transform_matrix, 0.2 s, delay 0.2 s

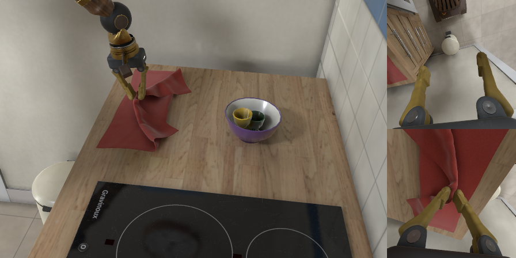R 428 -470 39, 0 -17 -99, 2 99 -17, 8. L 428 -40 248, 0 1 -100, 0 100 1, 100. Camera -428 -702 640, 77 7 -63, 11 -99 3
right matrix: -1.000 0.019 0.000 0.428 0.019 0.985 -0.171 -0.470 -0.003 -0.171 -0.985 0.039; gripper: 0.008
left matrix: -1.000 0.001 0.000 0.428 0.001 1.000 0.006 -0.040 0.000 0.006 -1.000 0.248; gripper: 0.100

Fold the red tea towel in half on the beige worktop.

right matrix: -1.000 0.018 0.001 0.428 0.017 0.985 -0.169 -0.468 -0.004 -0.169 -0.986 0.032; gripper: 0.007
left matrix: -1.000 0.000 0.000 0.428 0.000 1.000 0.004 -0.040 0.000 0.004 -1.000 0.248
